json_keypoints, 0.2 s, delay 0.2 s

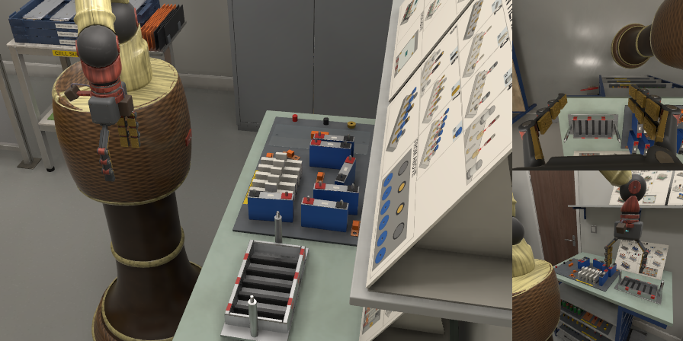R 188 -467 329, -1 0 -100, 2 100 0, 118. Base. Camera 706 -1544 1136, -16 79 -59, 99 16 -4
{"arm": {"points": [188.9, -467.4, 449.2, 186.3, -536.5, 329.2, 188.8, -398.3, 329.2]}, "base": [0.0, 0.0, 0.000]}

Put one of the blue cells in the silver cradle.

{"arm": {"points": [303.2, -418.0, 448.7, 301.5, -457.5, 328.5, 304.4, -377.1, 328.9]}, "base": [0.0, -0.1, 0.000]}
